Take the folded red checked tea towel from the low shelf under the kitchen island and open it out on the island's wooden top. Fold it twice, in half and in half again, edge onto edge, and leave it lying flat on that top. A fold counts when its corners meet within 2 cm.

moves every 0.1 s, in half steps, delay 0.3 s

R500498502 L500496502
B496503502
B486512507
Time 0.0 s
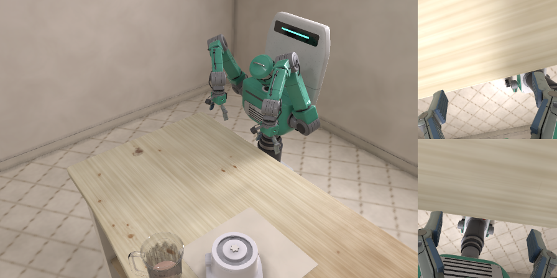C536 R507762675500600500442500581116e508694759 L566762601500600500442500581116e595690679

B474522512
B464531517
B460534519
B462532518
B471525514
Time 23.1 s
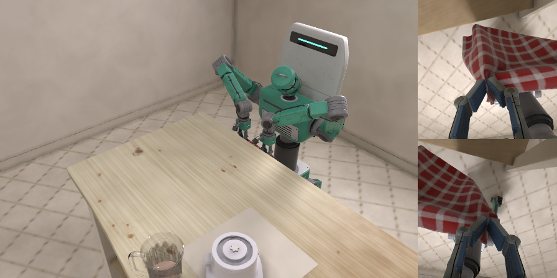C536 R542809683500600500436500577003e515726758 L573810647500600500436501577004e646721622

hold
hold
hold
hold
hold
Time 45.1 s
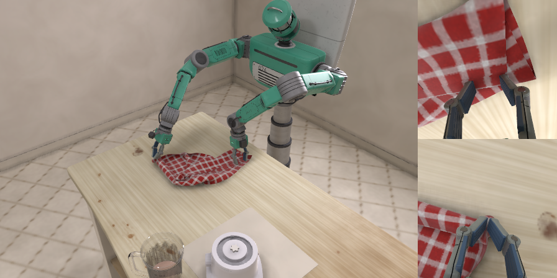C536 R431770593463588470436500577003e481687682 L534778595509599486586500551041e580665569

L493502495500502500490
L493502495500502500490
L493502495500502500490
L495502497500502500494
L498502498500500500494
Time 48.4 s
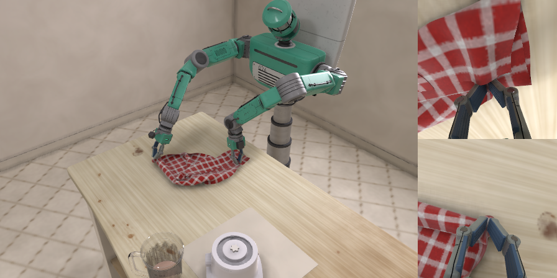C536 R431770593463588470436500577003e481687682 L530778593509599486587499549004e579667569

L501426485507512503500
L499428484507510503500
L497434486505510503500
L498456492
hold
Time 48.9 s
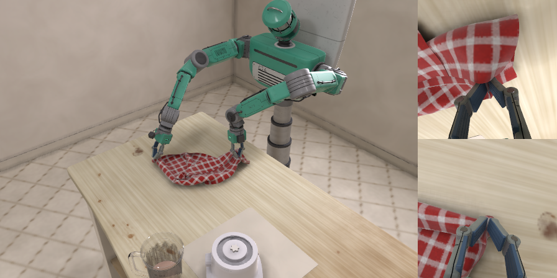C536 R431770593463588470436500577003e481687682 L530765590505599489591500542004e586660566

hold
L502498502500502500500
L502498502
hold
hold
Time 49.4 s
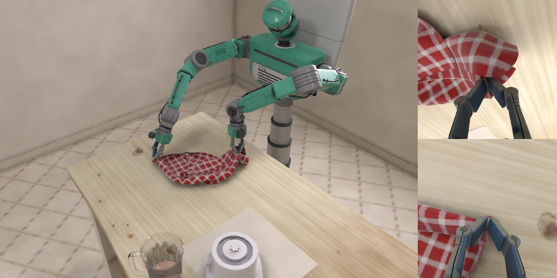C536 R431770593463588470436500577003e481687682 L529758588504599491592500539004e591656564

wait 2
R504464522503500495500e485488517 L500476488495514505500
R509430541508500490500 L498454472492528510500
R507406552510500488500 L499438464490534512500e545478482
R511408551510500488500 L499438465490536512500e547482482
R508410549510500488500 L498436462490536512500e548482484
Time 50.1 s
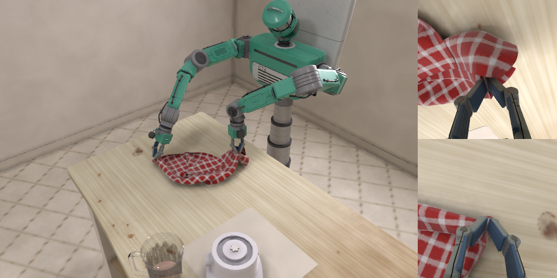C536 R431768594464589470436500577003e480685683 L529757587502599489594501535004e592655564

R508410549510500488500 L496434462490534510500e546482486
R508408549508500490500 L497430464491534508500
R508406549507500492500 L497428466491534506500
R508406549 L499426465491532506500
R508406547503500495500e496458542 L499424464491530506500
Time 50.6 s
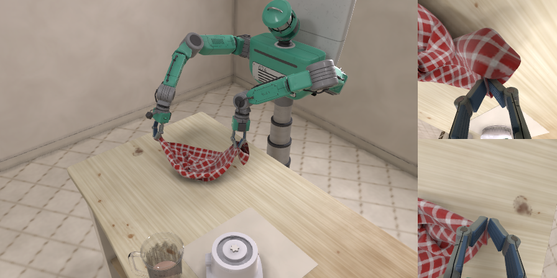C536 R433746606473594478436500577003e475668695 L528741577487598483599513504004e606648560

R508404547e499458543 L497422464491530504500
R506404548e503458542 L497420466492530502500
R506402548500500500500e505456544 L497416466490530502500
R506402548500500502500e507460543 L499412465490528502500
R508400547498500502500 L499410465490528500500
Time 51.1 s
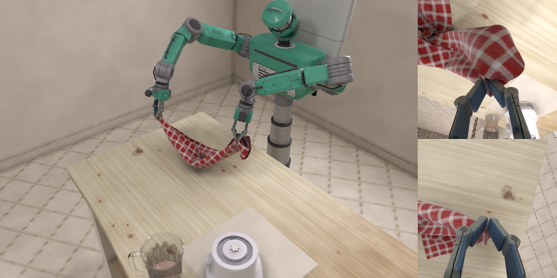C536 R435723617477595480436500577003e474653708 L527723567477595481595518475004e618644558

R508402547498500502500 L499408465490528500500e516494501
R506400548497500505500 L499404465488526500500e513492501
R505400546497500505500 L499400465486524501500e508490507
R507398545495500505500 L497396466486524501500e502484512
R505398546493500508500 L497396468485524499500e497484513
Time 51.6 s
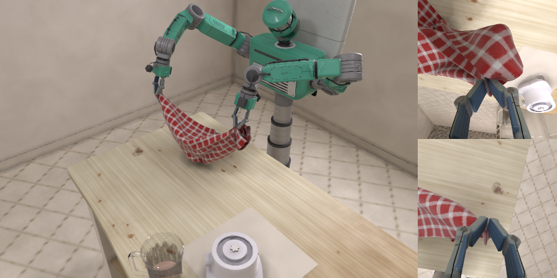C536 R436698629475595479436500577003e476640721 L526701557471594480585515450004e626641558

R505396544494500509500 L497392468484522499500e493480516
R505398546494500509500 L499390467482520500500e487480517
R507398543492500510500 L499386465482520500500
R507402542490500512500 L499392467482518500500
R504436528 L498430482488510500500
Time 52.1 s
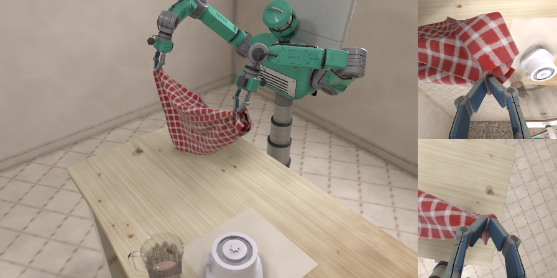C536 R437673640470592475436500577003e481631735 L526675548467591475573508432004e629637560

R502474512 L501472494
R500498500500500500500 L500498498498500500500
R500500498 L500500498
hold
hold
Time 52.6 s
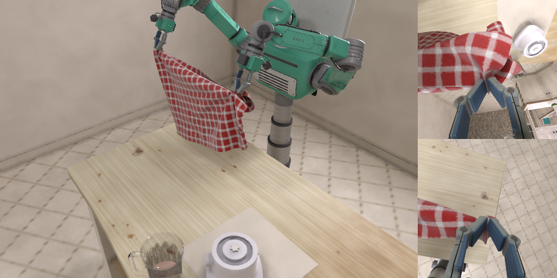C536 R438654648463588469436500577003e486625743 L525654542463588469564500423004e626632565

hold
hold
hold
hold
hold
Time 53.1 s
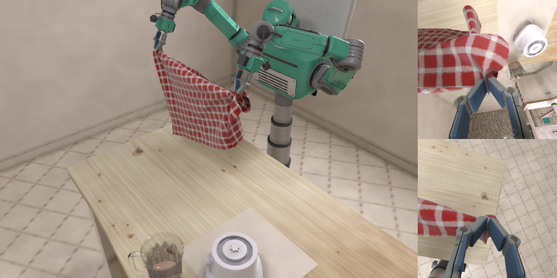C536 R438655647463588469436500577003e486625743 L525655542463588469564500423004e627632565

hold
hold
hold
hold
hold
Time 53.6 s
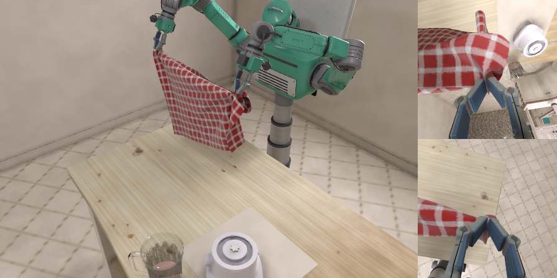C536 R438655647463588469436500577003e486625743 L525655541463588469564500423004e627632565

hold
hold
hold
hold
hold
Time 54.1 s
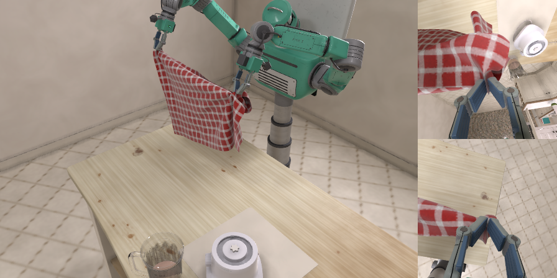C536 R438655647463588469436500577003e486625743 L525655541463588469564500423004e627632565

hold
hold
hold
hold
hold
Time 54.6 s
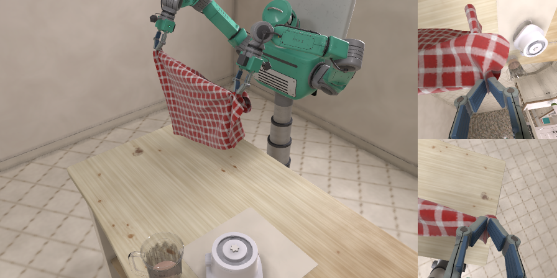C536 R438655647463588469436500577003e486625743 L525655541463588469564500423004e627632565

hold
hold
hold
hold
hold
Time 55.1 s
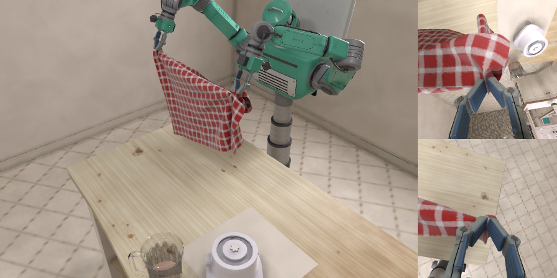C536 R438655647463588469436500577003e486625743 L525655541463588469564500423004e627632565

hold
hold
hold
hold
hold
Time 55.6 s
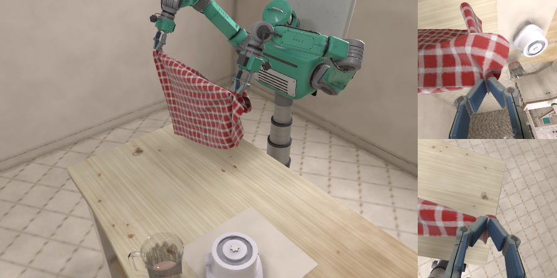C536 R438655647463588469436500577003e486625743 L525655541463588469564500423004e627632565

hold
hold
hold
hold
hold
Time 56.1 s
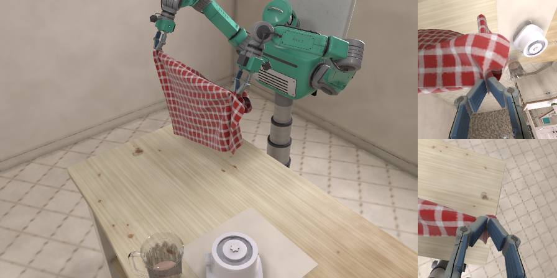C536 R438655647463588469436500577003e486625743 L525655541463588469564500423004e627632565

hold
hold
hold
hold
hold
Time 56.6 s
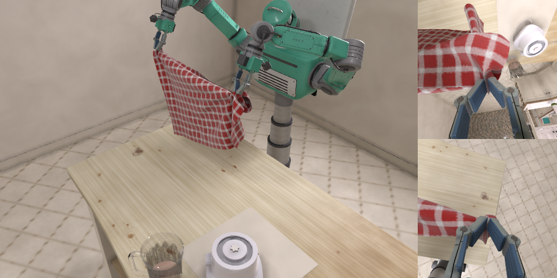C536 R438655647463588469436500577003e486625743 L525655541463588469564500423004e627632565

hold
hold
hold
hold
hold
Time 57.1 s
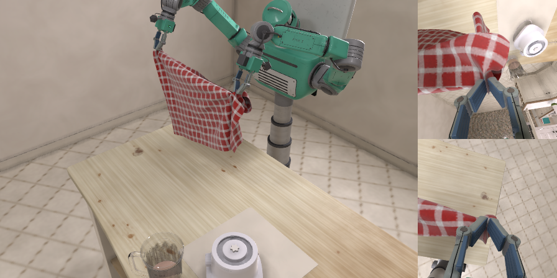C536 R438655647463588469436500577003e486625743 L525655541463588469564500423004e627632565

hold
hold
hold
hold
hold
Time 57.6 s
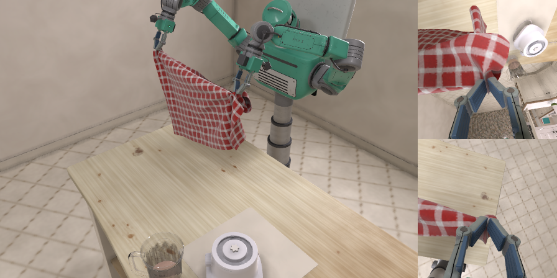C536 R438655647463588469436500577003e486625743 L525655541463588469564500423004e627632565

hold
hold
hold
hold
hold
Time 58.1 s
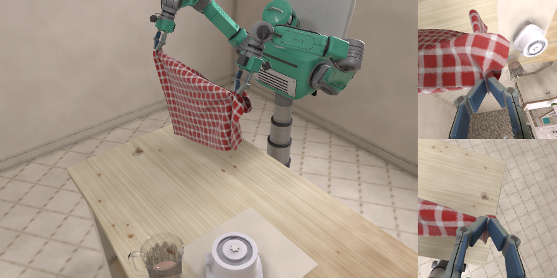C536 R438655647463588469436500577003e486625743 L525655541463588469564500423004e627632565

hold
hold
hold
hold
hold
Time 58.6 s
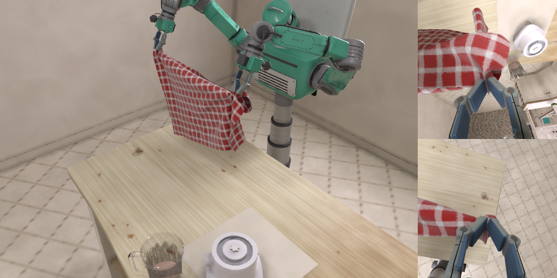C536 R438655647463588469436500577003e486625743 L525655541463588469564500423004e627632565

hold
hold
hold
hold
hold
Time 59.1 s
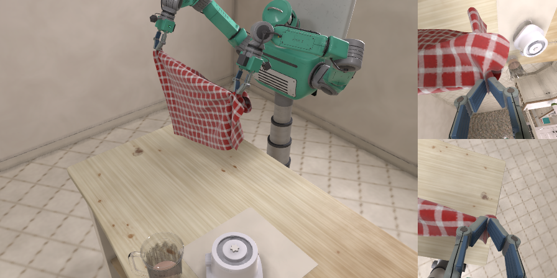C536 R438655647463588469436500577003e486625743 L525655541463588469564500423004e627632565

hold
hold
hold
hold
hold
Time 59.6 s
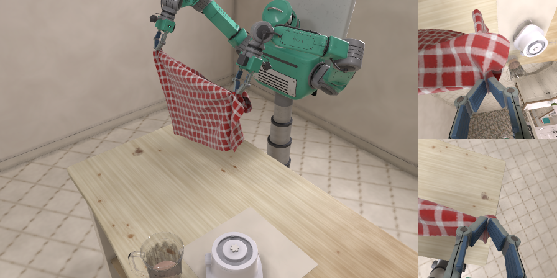C536 R438655647463588469436500577003e486625743 L525655541463588469564500423004e627632565

hold
hold
hold
hold
hold
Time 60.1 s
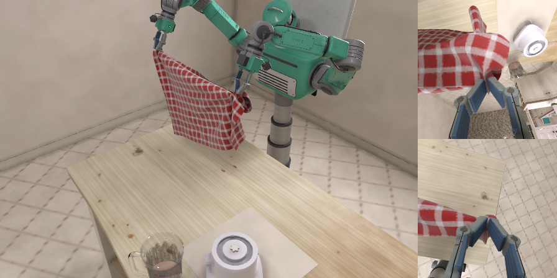C536 R438655647463588469436500577003e486625743 L525655541463588469564500423004e627632565

hold
hold
hold
hold
hold
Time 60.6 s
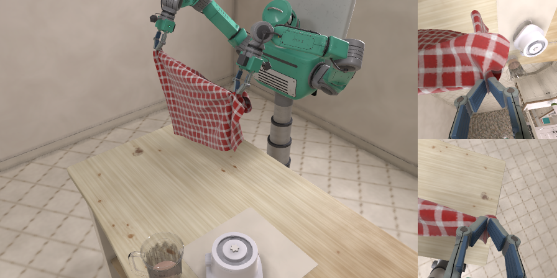C536 R438655647463588469436500577003e486625743 L525655541463588469564500423004e627632565

hold
hold
hold
hold
hold
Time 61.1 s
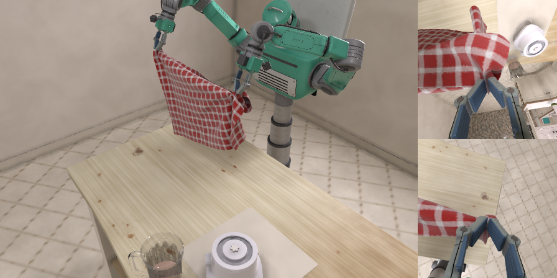C536 R438655647463588469436500577003e486625743 L525655541463588469564500423004e627632565

hold
hold
R466496472492500510500e486516472 L468498472492500510500
R429498443484500520500e480524451 L435498442484500520500
R411504427480502523500e478528441 L415502426480500523500
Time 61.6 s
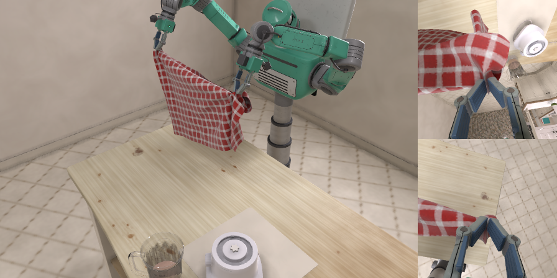C536 R438655647463588469436500577003e486625743 L525655541463588469564500423004e627632565

R412506429480502523500 L417504427480500523500
R423502436482500522500 L427502435482500522500
R431500445482500522500 L435500444482502522500e448532495
R438502449484500520500 L440500447484502520500e448534495
R438506449485500517500 L440506449483500518500e445534499
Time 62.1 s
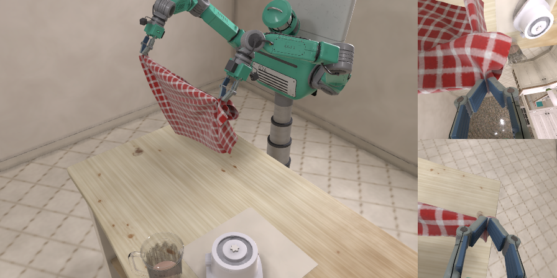C536 R422656634452578460437500577003e482630733 L510656528452578460564500423004e617635564

R438510449485500517500 L438508449485500517500e441536502
R439512451485500517500 L441512451485500517500e440540504
R446514456487500517500 L446514456487500515500e442542506
R456518464489500515500 L456518464488500513500
R473524477 L473524479492500510500
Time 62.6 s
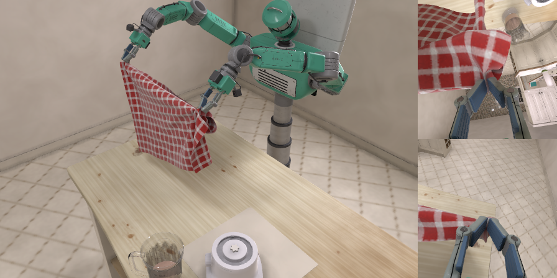C536 R405658620441564451436500577003e479637720 L493658514441564451564500423004e605642564

R491530494 L492530493497500505500
R512542510502500498500 L512540510502500498500
R525550521507500492500 L527552521508500490500
R535562530512500487500e487510517 L535560530511500485500
R539570533513500483500 L539568533513500483500
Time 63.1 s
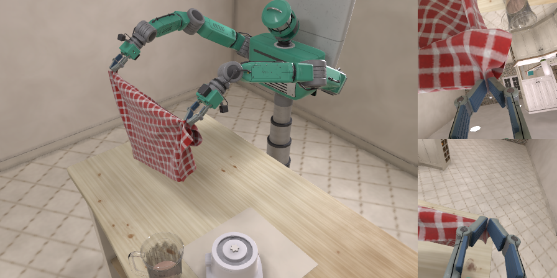C536 R394664611436555447436500577003e477645712 L483664505436555447564500423004e597649564

R542572534515500483500 L542572534515500483500e519516482
R542568536515500483500 L542568536515500483500e519516482
R547564539515500483500 L547566537515500483500
R550562543513500483500 L551564540515500483500
R556564545515500483500 L557564547515500483500
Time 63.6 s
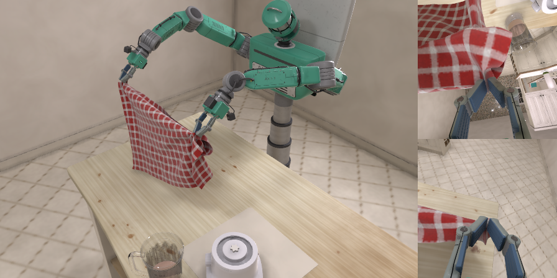C536 R402681618442566452436500577003e474644719 L490681512443566452564500423004e605649560

R560564551515500483500e489506527 L562562551515500483500
R564562552515500483500e490508529 L564560554515500483500
R565564558516500480500 L567562558516500480500
R569564559516500480500 L569564559516500480500e525514485
R572564561516500480500 L572564561516500480500e527516484
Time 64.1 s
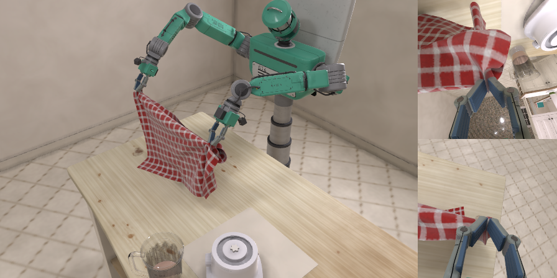C536 R415698628453579461436500577003e473642728 L503698522453579461564500423004e613649556

R574564560514500481500 L574562560514500481500e528514486
R574564562515500483500 L574562560514500481500
R572562563515500483500 L574562562515500483500
R572562561515500483500e492514518 L572562561515500483500
R569562559513500483500e489518517 L569562559513500485500
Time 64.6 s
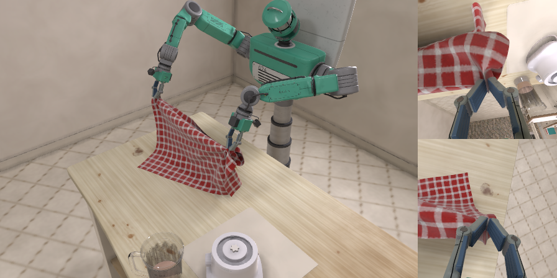C536 R432715643467590472436500577003e472642737 L521715537467590472564500423004e623651552

R569564557513500485500e488518513 L569562557513500485500
R569562557513500485500 L569562557513500485500
R571564559513500485500 L571564559513500485500e516526487
R571562559511500485500 L572564561511502485500
R572564561511500485500 L572564561511502485500
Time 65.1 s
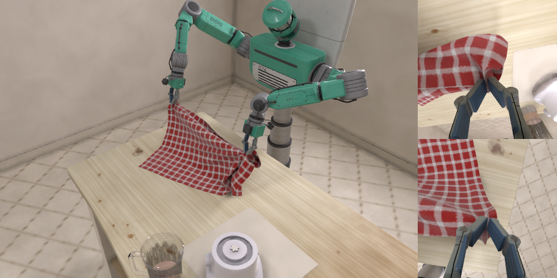C536 R450732658480596483437500577003e471643744 L539732552480596483564500423004e631654550

R574564562511500485500e488522502 L572564563511500485500
R571562559511500485500e486526501 L572562561511500485500
R567562556510500488500e487524495 L567560556510500488500
R560558551508500490500e488522490 L562556551508500490500
R554554546e487522488 L554554546
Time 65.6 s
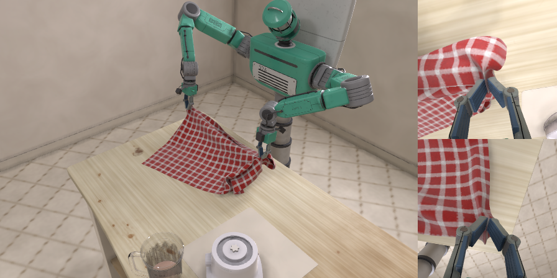C536 R469749672492599493437500577003e469646746 L557749567492599493564500423004e635659547

R547550539504498497500 L547548539504500497500
R540546535 L539542533502500498500e496526493
R535544530502500498500 L535538530e496528493
R530540524 L530534526
R527538521 L525532523
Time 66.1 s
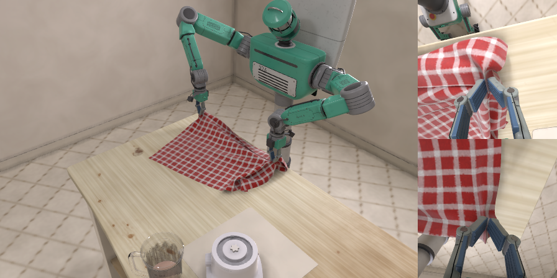C536 R484765685499600499436500577003e466652744 L572765579499600499564500423004e635665545

R523536520 L522528518
R518532517 L517524515
R510518510 L510514510
L505504505
hold
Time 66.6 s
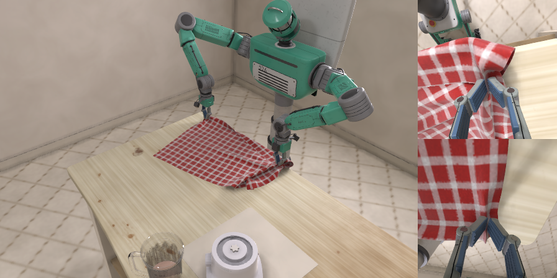C536 R491776691500600500436500577003e464658740 L579774585500600500564500423004e634671543

hold
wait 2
R500500500
R500502498
hold
hold
